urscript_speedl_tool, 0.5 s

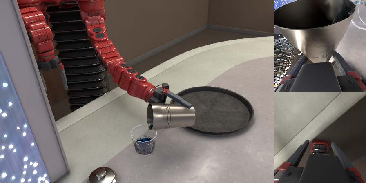R -391 478 888, 0 100 0, -100 0 -2, 80. L 129 501 666, 71 17 -69, -17 98 6, 77. Camera 626, -4 51 86, 100 7 0

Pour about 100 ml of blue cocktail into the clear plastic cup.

speedl(in_tool([0.000, 0.000, 0.000, 0.00, 0.00, 0.00]), a=5) # right
rq_move(0) # right
speedl(in_tool([0.002, 0.002, -0.001, 0.03, 0.00, 0.06]), a=5) # left
rq_move(41) # left
